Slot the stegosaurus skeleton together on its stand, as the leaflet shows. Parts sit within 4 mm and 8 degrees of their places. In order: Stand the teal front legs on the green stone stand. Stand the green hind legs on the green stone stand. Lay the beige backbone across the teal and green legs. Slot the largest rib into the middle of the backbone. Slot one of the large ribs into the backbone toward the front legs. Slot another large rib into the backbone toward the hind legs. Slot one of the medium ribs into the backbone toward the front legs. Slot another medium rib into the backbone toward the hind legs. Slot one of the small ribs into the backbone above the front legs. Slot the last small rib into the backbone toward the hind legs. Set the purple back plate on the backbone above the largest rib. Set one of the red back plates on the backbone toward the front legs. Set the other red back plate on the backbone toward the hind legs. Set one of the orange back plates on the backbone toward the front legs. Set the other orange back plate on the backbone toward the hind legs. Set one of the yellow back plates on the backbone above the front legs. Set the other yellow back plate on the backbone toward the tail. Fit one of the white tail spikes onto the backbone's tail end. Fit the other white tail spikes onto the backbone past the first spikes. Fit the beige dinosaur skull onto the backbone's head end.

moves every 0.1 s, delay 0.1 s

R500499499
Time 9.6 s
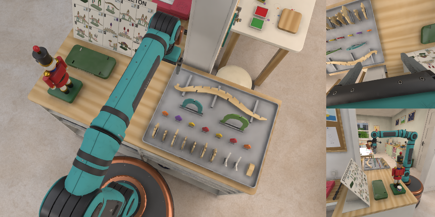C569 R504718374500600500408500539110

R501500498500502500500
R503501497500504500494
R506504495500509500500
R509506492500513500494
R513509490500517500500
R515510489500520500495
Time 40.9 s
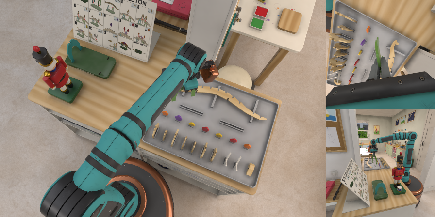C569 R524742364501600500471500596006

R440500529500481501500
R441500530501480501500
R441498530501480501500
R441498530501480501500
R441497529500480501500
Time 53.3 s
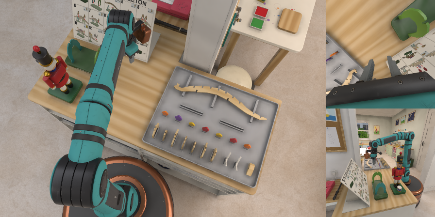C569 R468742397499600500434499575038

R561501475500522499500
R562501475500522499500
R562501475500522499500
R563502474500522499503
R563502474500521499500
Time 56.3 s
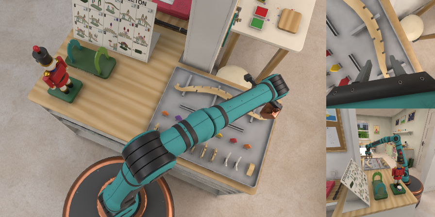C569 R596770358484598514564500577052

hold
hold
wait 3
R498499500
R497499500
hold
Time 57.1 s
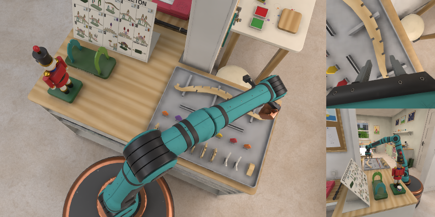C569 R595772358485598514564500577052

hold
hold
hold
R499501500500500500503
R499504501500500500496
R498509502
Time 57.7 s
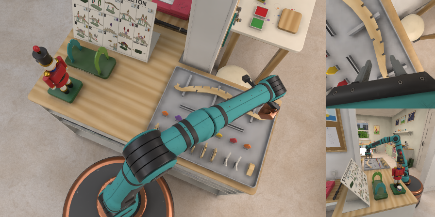C569 R595772358485598514564500577055

R497513502500500501494
R496516502
R496517502
R497517502
R497515502
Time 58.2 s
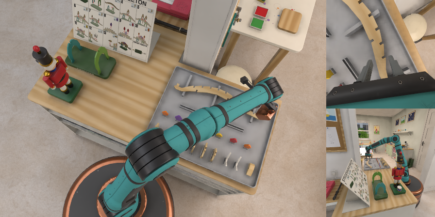C569 R594778359483598513564500577046

R497512502
R497508501500500500503
hold
R498501500500500500496
R499500500
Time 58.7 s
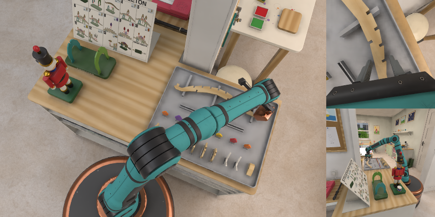C569 R594783360483598513564500577048

hold
hold
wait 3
R499498499500500499491
R500498499500500499460
R500498499500500500464
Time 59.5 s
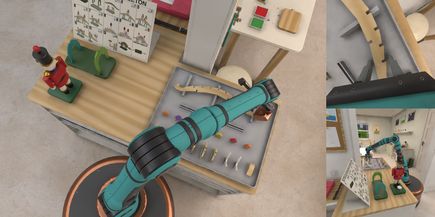C569 R594783360483598513564500577036

hold
hold
hold
hold
R499496500
R499493500
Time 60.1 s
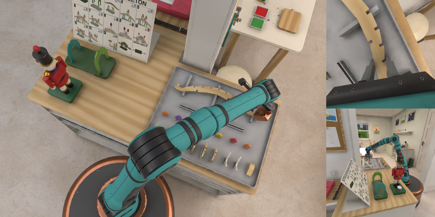C569 R594783360483598513564501577031

R498488500
R498485500
R499483500
R500483500
R500485499
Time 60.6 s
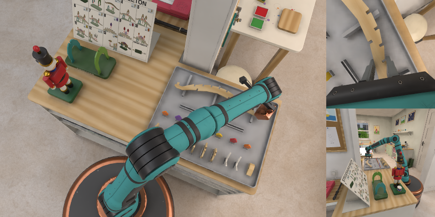C569 R594779360483598513564501577031

R499488499
hold
hold
hold
hold
R499493499501501499500
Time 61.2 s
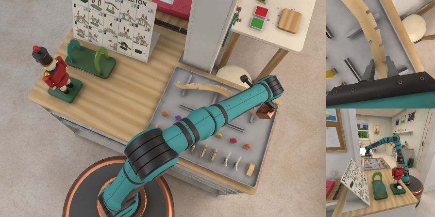C569 R594775360483598513564501577031

R499487499501501498500
R499478498502500497500
R497472498503500496500
R493468499503500496500
R487467501504500496500
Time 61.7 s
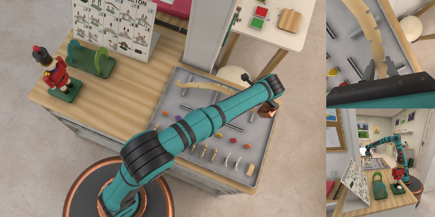C569 R594770359487598515565497576031

R479469504503500497500
R471474505503500497500
R465477506503500497500
R462479507504500497500
R460479507504500497500
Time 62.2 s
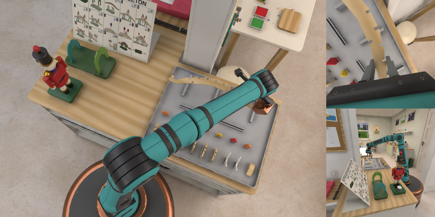C569 R585759361491598519564491576031

R461480508505501497500
R460480508505501496500
R461480509505501496500
R460480509506500495500
R460480509507500495500
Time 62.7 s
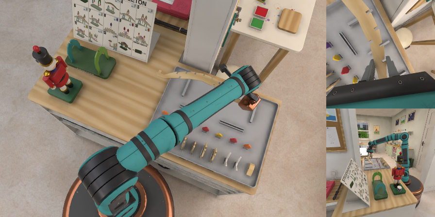C569 R570752364496597525564483575031

R459480509508500495500
R459479510508501494500
R459479510509501494500
R459478510510501493500
R460479510511501493500
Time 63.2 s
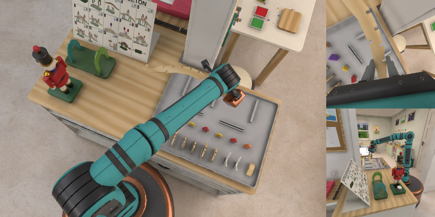C569 R555745368504594535563471572031

R460479510511501493500
R461479510512501493500
R462479510512500493500
R462479510513500493500
R461479510513500493500
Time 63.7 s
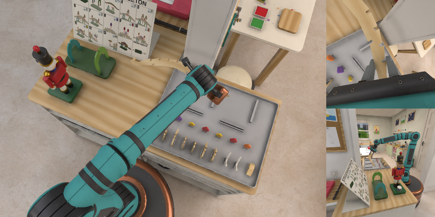C569 R540737372513587548560454565031

R460479511514500494500
R460480511514500494500
R460481512514500495500
R459484512515500495500
R459486513515499495500
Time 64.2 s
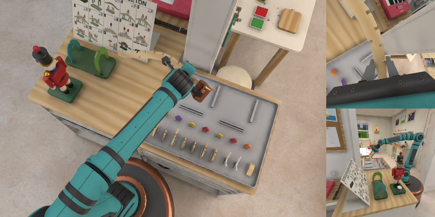C569 R525730377520575563556439556031

R458488513515499495500
R458490514515498495500
R456491515516498495500
R456491516516498495500
R456491517516497495500
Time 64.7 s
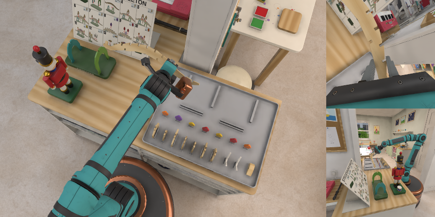C569 R509726382524560576551425543031

R457490517516497496500
R457490517515496496500
R457490516515496496500
R457491515515496496500
R464492512512496497500
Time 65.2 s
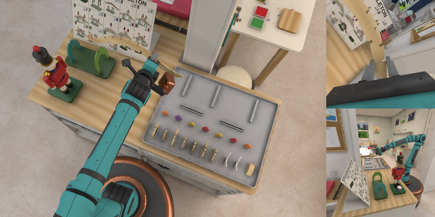C569 R493723389524542588545415528031

R473494508509497497500
R482496505506498498500
R488497503504499498500
R489497503504500499500
R489497503504500499500
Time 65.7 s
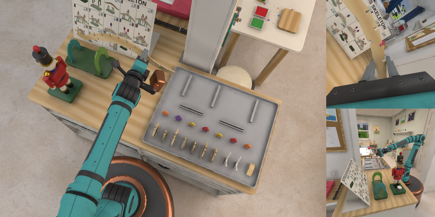C569 R484722392522532592541411521031

R489497503504500499500
R489498503503500499500
R487497504504499498500
R479496508507499497500
R470494512511498496500
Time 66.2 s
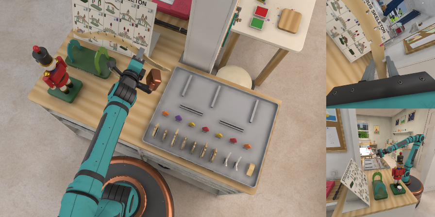C569 R480721393522527594539410516031

R463495515513498495500
R459495515514498494500
R457496515514498495500
R457498514513498495500
R457499514512497496500
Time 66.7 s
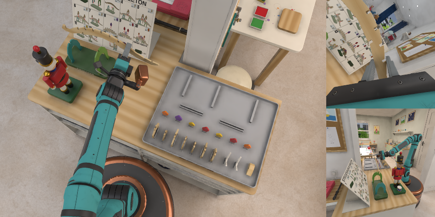C569 R466720399522510597533406502031

R456500514511497496500
R456501515509497496500
R457503515507497497500
R462507513505497498500
R470511510504498498500
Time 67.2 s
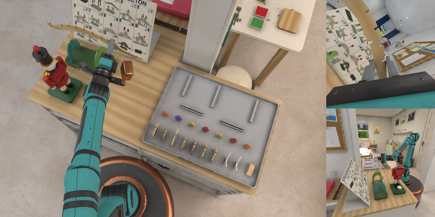C569 R450721405519496598528405491031

R480516507502499499500
R489519504501501500500
R495522502
R499525500
R500526499
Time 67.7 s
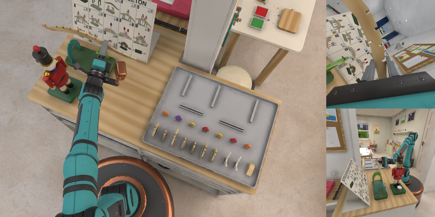C569 R443728408519494598528405489031

R500525499
R500523499
R500519499
R500515498
R500511499
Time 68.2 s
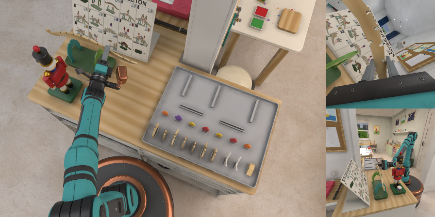C569 R444737408519494598528405489031

hold
hold
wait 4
R501498498
hold
hold
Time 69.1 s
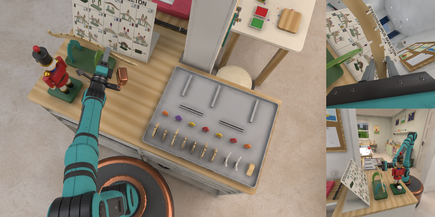C569 R444740408519494598528405489031

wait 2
R500500499
hold
R501502499
R501503499
R501505499
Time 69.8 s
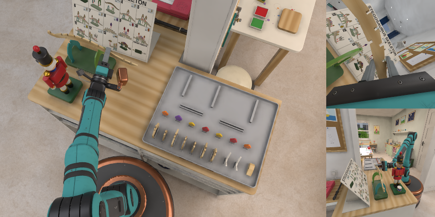C569 R444740407519494598528405489031

R501506498
R500507498
R500507499
R500507499
R500507499
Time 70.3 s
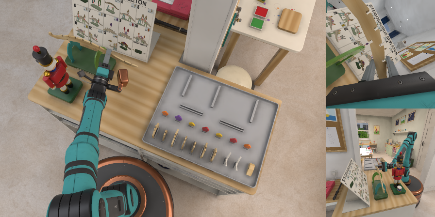C569 R444743407519494598528405489031

R501507499
R501507499
R500507499
R500506499
R500505499
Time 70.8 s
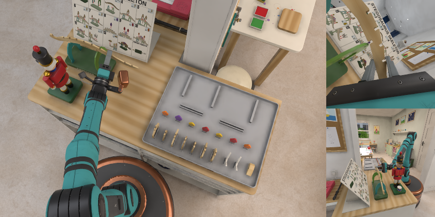C569 R444746407519494598528405489031

R500503499
R501502499
R500501499
hold
hold
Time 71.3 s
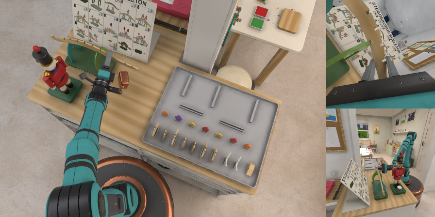C569 R444748407519494598528405489031

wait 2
R501500499
hold
R500501499
R500502499
R500502499
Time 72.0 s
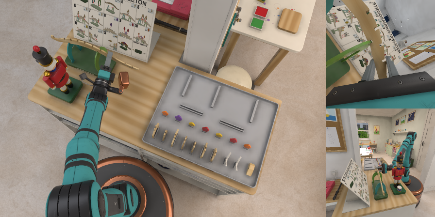C569 R444748407519494598528405489031

R500502499
R501502499
R500502499
R500502499
R500502499
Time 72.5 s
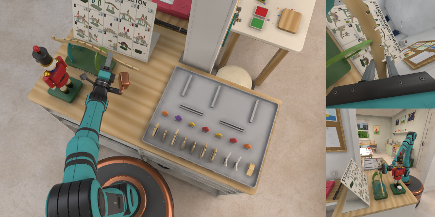C569 R444750407519494598528405489031

R500502499
hold
R500501499
R500501499
R501501499
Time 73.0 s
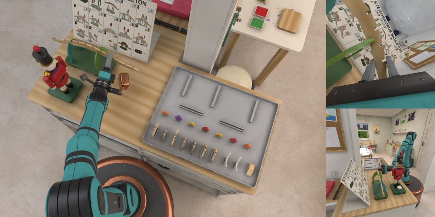C569 R444751407519494598528405489031

R501502499
R501502499
R500502498
R500502498
R500502499
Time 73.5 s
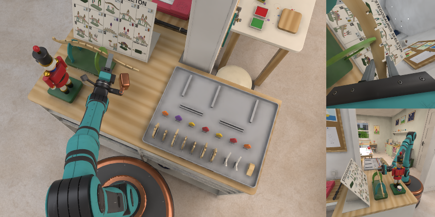C569 R444752407519494598528405489031

hold
R500502499
hold
hold
R500499499500500500500
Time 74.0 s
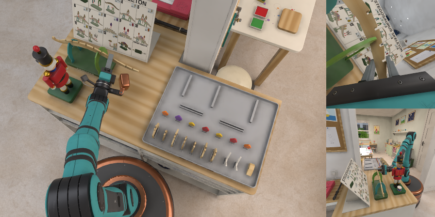C569 R444753407519494598529405488031

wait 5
R501498498499500498500
hold
R501498498499500498500
R500498499499500498500
R500498499499500498500
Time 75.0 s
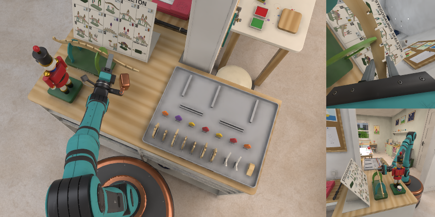C569 R444752407519494598527404489031

R500498499499500498500
hold
hold
hold
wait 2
R500499499500500499526
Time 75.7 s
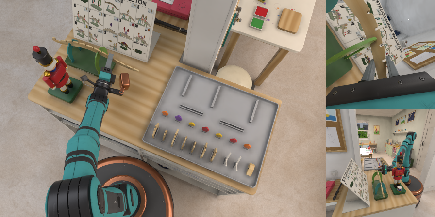C569 R444752407519495598526404490031

hold
hold
hold
R500498497
R499498492
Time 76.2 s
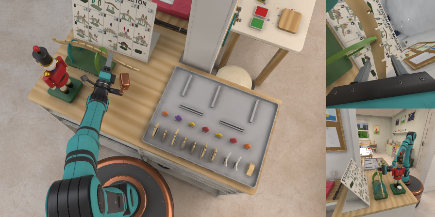C569 R444752407519495598525404490057

R498497488
R497496484
R498492483
R498486484
R499484488
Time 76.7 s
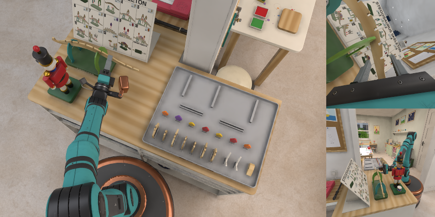C569 R444751403519495598525404490057

R500487492
hold
hold
hold
hold
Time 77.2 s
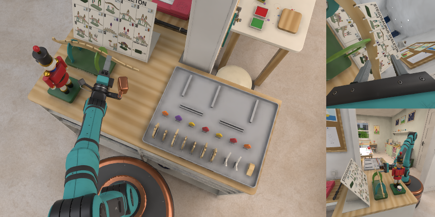C569 R444747400519495598525404490057

R502489498501500500500
R503479497502500499500
R504470496503500498500
R504467495503500497500
R505467494501499496500
R507469492499499494470
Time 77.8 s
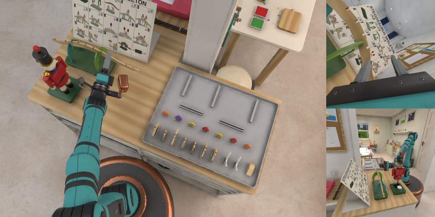C569 R445741400519492598524404488057

R510474490496498491500
R512478487493498488500
R514483485491498485500
R517488482489498484500
R520492480489499484500
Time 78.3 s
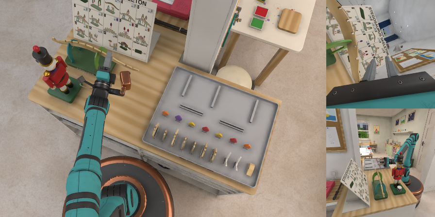C569 R448731396515495599512401493027

R523495479488499484500
R525497479488499484500
R526499478487499483500
R525499478486499483500
R524498477486499483500
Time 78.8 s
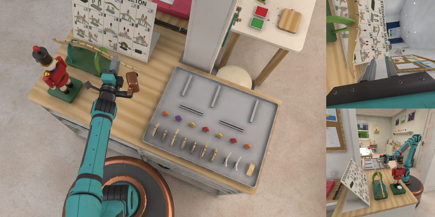C569 R457729389514507599490401509027

R524498477485498483500
R525498476485498482500
R526499476484497482500
R526499476484497482500
R526499477483496482500
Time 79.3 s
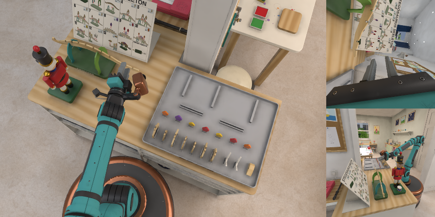C569 R466729381515523596466410527027

R527500477482496482500
R527500476482495482500
R528500476481495483500
R527499475481494483500
R526500475480494484500
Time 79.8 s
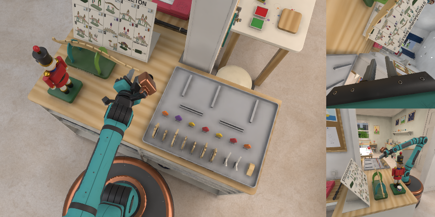C569 R476729372517540590444428542027

R525501475480494485500
R524503474480493486500
R523504473479493487500
R523505472479492488500
R522505471478492489500
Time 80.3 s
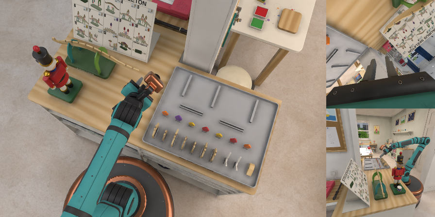C569 R486730362519559579428454552027

R521505471478492490500
R520506470478492492500
R520506469479492493500
R520506470479492495500
R520507470480492496500
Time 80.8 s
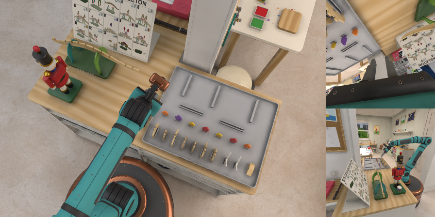C569 R494732351520576562418479553027

R520506471480492497500
R520506470481493498500
R521507470481494499500
R521507470482495500500
R520507471483495501500
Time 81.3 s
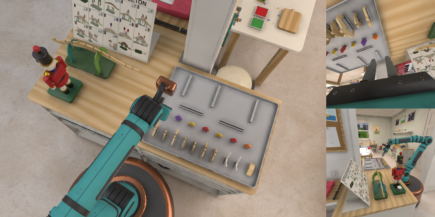C569 R502735340518589542412496547027

R519507471484496502500
R519506471486497503500
R519506472487498504500
R518508473487499504500
R517511475487499505500
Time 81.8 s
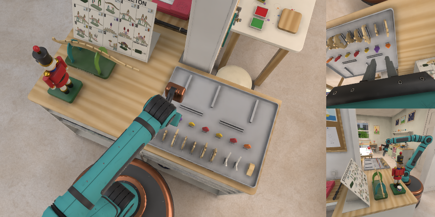C569 R510738329514596524409502542027

R515516477487498506500
R513520479487498507500
R511524481487498508500
R509526483488498508500
R506526487491499506500
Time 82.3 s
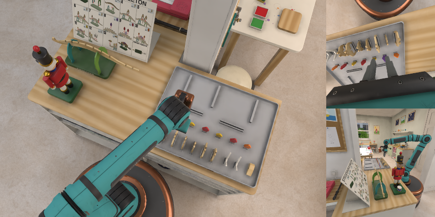C569 R515744320506600508408502539027

R503525492495499504500
R500521496
R499517498
R499512499
hold
